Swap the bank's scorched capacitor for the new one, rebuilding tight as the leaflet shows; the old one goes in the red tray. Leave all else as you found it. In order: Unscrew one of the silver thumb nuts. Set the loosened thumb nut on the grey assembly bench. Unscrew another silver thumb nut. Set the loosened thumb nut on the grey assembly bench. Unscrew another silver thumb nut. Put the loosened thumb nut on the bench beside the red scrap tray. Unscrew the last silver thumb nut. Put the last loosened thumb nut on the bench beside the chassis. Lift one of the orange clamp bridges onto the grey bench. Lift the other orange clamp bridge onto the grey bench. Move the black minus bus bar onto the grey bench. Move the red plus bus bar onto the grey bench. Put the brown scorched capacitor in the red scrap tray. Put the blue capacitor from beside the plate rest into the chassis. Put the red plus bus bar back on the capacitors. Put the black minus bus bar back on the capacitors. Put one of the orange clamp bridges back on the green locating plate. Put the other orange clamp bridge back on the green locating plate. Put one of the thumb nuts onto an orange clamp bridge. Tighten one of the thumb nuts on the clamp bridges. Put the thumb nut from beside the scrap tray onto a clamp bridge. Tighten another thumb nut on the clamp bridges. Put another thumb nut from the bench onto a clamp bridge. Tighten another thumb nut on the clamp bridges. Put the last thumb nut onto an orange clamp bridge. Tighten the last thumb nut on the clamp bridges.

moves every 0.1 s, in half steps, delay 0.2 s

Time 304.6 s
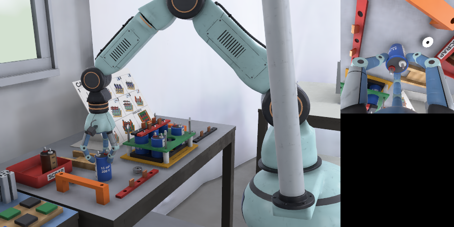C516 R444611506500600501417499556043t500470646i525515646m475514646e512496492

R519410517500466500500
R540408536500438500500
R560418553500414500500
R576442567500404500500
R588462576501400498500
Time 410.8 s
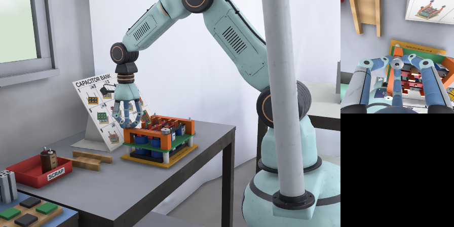C516 R461597549500600500582501557022t500480646i517509646m484510646e524492507

R500500500500610500500t500499500i501500500m499500500
R500498500500568500500t500497500i503501500m498502500
R500500500t500495500i503502500m496502500
R500500500500504500500
Rt500499500i503502500m497501500
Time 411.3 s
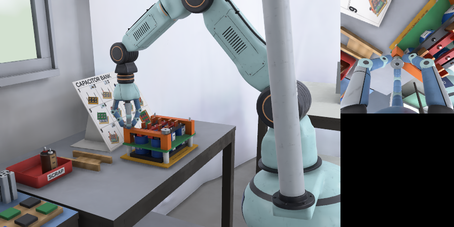C516 R460597549500600500594500466027t500478646i519510647m482511646e524492507

R500500500500492500500t500499500
R500500500500450500500m498501500
R500500500500404500500i501501500
R500500500500386500500t500499500
R500500500502384501500
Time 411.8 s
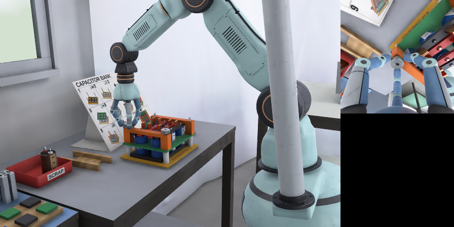C516 R460597549500600500598500480035t500475646i522513647m478513646e524492507

R500500500501382503500
R500500500499382502500
R500500500500382500500
R500500500500382500500
R500500500500382500500
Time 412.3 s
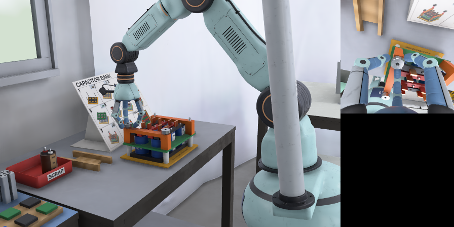C516 R460597549499600500562501579036t500474646i523513647m477513646e524492507

R500500500500382500500
R500500500499384502500
R500500500499382502500
R500500500502382501500
R500500500502380501500
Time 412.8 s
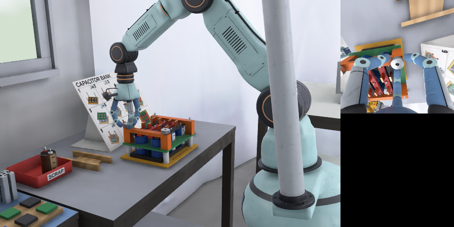C516 R460597549500600499455501590037t500474646i523513647m477513646e523492507

R500500500500382500500
R500500500500384500500
R500500500500382500500
R500500500500384500500
R500500500499382502500
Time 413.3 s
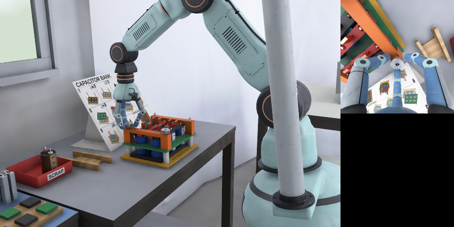C516 R461597549500600499400500498037t500474646i523513647m477513646e523492507

R500500500499382502500
R500500500502382501500
R500500500502384501500
R500500500500384500500
R500500500500382500500t500504500i496498500m504498500
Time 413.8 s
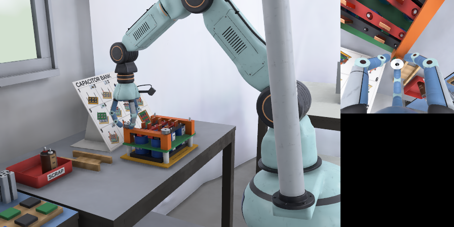C516 R461597549500600499459500409037t500474646i523513647m477513646e523492507

R500500500501382503500
R500500500501390503500i496497500
R500500500500434500500t500504501i496497500m504497500
R500500500500476500500i496497500
Rt500499500i498499500m504498500
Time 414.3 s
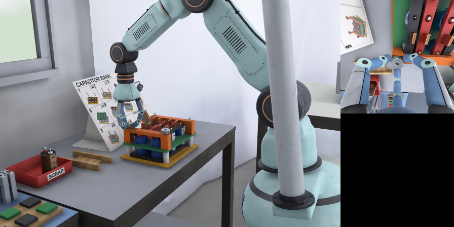C516 R460597549500600500562500421029t500477646i519511647m481512646e524492507

Rt500504498i494496497m505497498
R500502500500510500500t500513494i484491491m515491492
R500502500500550500500t500520491i477486486m522487486
R500500500498594499500i477487486m522487486
R500500500499614497500t500519490i476486485m523486485
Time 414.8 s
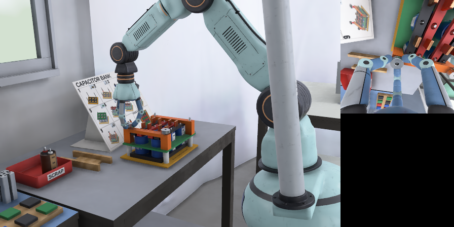C516 R461597549500600500568500426024t500479646i517510646m483510646e524492507

R500500500499618497500t500520489i474486483m524485484
R500500500500618500500
R500500500500618500500
R500500500500618500500t500519490i475485483
R500500500498618499500
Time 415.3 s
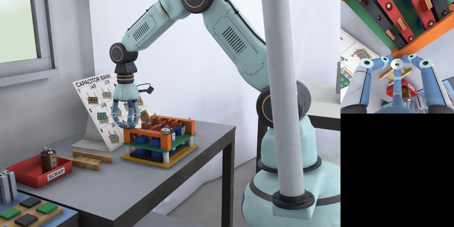C516 R460597549500600500473500404022t500481646i517510646m484510646e523492507

R500500500498616499500
R500500500499618497500
R500500500499616497500
R500500500500618500500
R500500500500618500500
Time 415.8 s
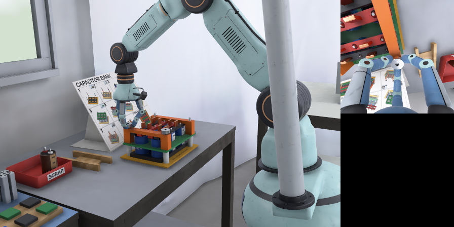C516 R460597549500600499402500483022t500481646i517510646m484510646e523492507

R500500500500618500500
R500500500500618500500
R501500498498616499500
R500500500498618499500
R500500500500620500500
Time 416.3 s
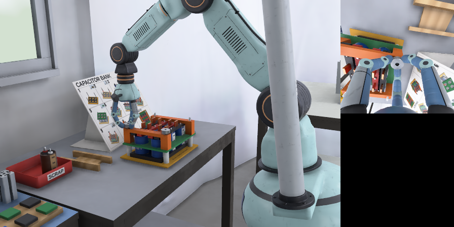C516 R460597549500600500442500581022t500481646i517509646m484510646e523492507

R501500498500618500500
R500500500498618499500
R500500500498618499500
R500500500501618498500
R500500500501616498500
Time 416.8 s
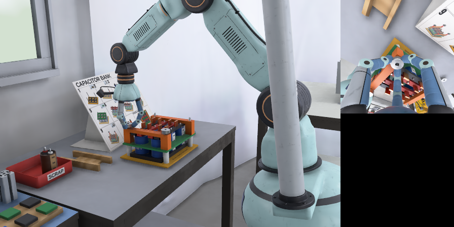C516 R460597549500600499549501587022t500480646i517509646m484510646e523492507

R500500500500616500500t500515493i480489489m519488489
R500500500500616500500t500505498i493496497m507496497
R500500500500610500500t500499500i501500500m499500500
R500500500500568500500t500497500i503501500m497501500
R500500500500522500500t500496500i504502500m496502500
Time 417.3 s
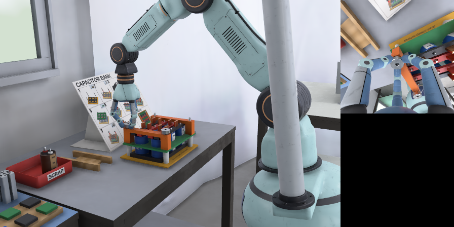C516 R461597549500600500600500494023t500480646i517510646m483510646e523492507

hold
Ri503502500
R500500500500492500500t500498500i502502500m498501500
R500500500500454500500m498501500
R500500500500414500500
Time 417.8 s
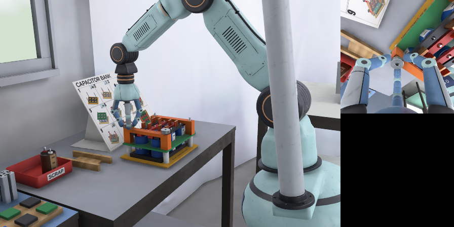C516 R460597549500600500593500464033t500475646i522512646m479513646e524492507

R500500500500396500500
R500500500500394500500
R500500500500392500500t500499500m499500500
R500500500500390500500
R500500500501394503500
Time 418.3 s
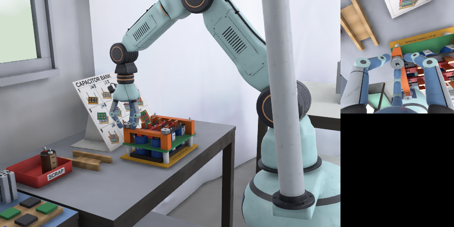C516 R461597549500600500593500537036t500474646i523513646m477514646e523492507

R500500500501394503500
R500500500500392500500
R500500500500392500500
R500500500500392500500
R500500500500394500500
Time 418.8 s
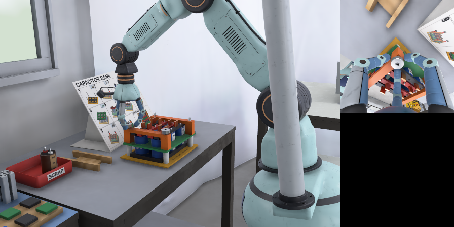C516 R460597549500600500516500599037t500473646i523513646m477514646e524492507

R500500500500394500500
R500500500500392500500
R500500500500394500500
R500500500501392503500
R500500500501392503500
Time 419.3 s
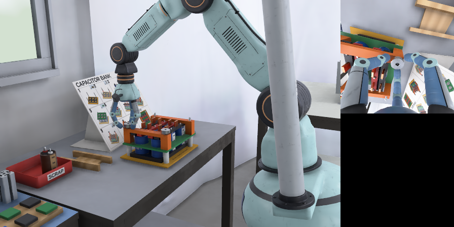C516 R461597549500600500423500564037t500473646i523513646m477514646e523492507

R500500500500392500500t500504500i496498500m504498500
R500500500500394500500
R500500500500400500500i496498500m504498500
R500500500502436501500t500504500i496498500m504498500
Ri496498500m504498500
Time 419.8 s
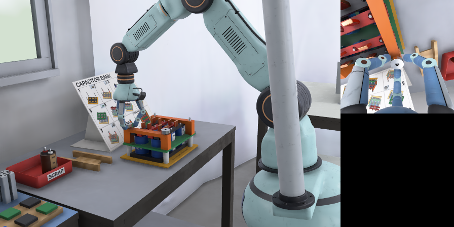C516 R460597549500600499405499468032t500476646i521512647m479512646e524492507

R500500500500498500500t500504500i500499500m504497500
Rt500504498i494496497m506496497
R500502500500508500500t500512494i483490490m516490490
R500502500500546500500t500516492i478487487m520488487
R500500500499586497500t500515493i479488488m519489489
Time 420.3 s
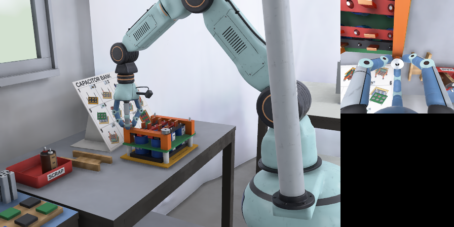C516 R460597549500600499418499443026t500479647i519511647m482511647e524492507

R500498500499602497500t500516492i478488487m520488488
R500498500500606500500t500518491i476487485m523487486
R501498498500606500500t500520490i474485483m525486484
R500498500500606500500t500521489i473485482m526485483
R500500500500608500500m526485482
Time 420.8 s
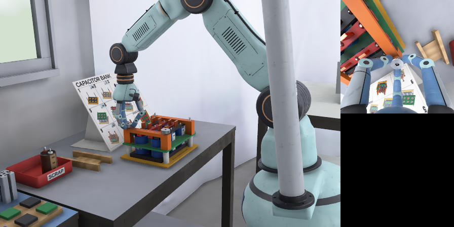C516 R460597549500600500401500514023t500480646i517510646m483510646e523492507

R500498500500608500500
R500498500498606499500
R500500500498606499500
R501498498500606500500
R501498498500606500500
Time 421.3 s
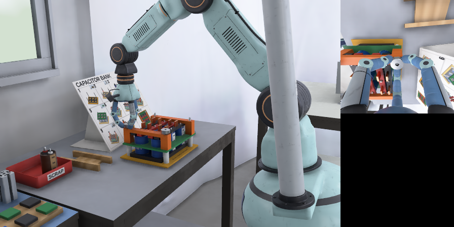C516 R460597549500600499460500592023t500480645i517510646m483510646e523492507

R500500500500604500500
R500498500500606500500
R501498498498608499500
R500500500498606499500
R500500500500606500500
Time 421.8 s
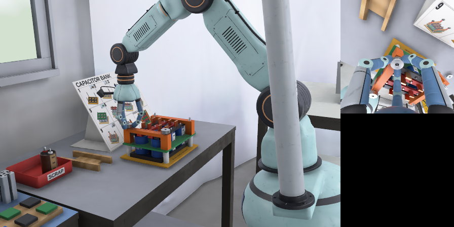C516 R460597549500600500556500583023t500480645i517510646m483510645e523492507

R500498500500600500500
R500498500498564499500i471489482m523480483
hold
Ri469492482m521478483
hold
